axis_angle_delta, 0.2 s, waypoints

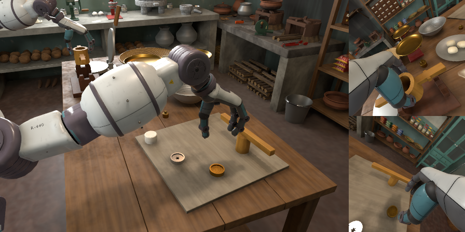R 363 -1005 954, -1 1 -100, 68 -73 -1, 66, tips 21 15 153, 30 101 155, 6 101 155. L 723 -175 982, -1 0 -100, -73 69 0, 63, tips 22 -16 153, 30 -98 155, 6 -99 154. Base. Camera -285 -1153 1397, 78 35 -52, 41 -91 0

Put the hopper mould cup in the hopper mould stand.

right position: -0.1 0.0 -3.7; rotation: -0.82 -0.58 -0.03 0.4; gripper: 6.6; thumb: 0.0 0.0 0.0; index: 0.0 0.0 0.0; middle: 0.0 0.0 0.0
left position: -0.1 0.0 -1.6; rotation: -0.68 -0.72 0.14 0.1; gripper: 4.8; thumb: 0.3 -3.2 -0.6; index: -0.1 2.0 -0.3; middle: 0.1 1.3 -0.3
base: 0.0 0.0 0.0
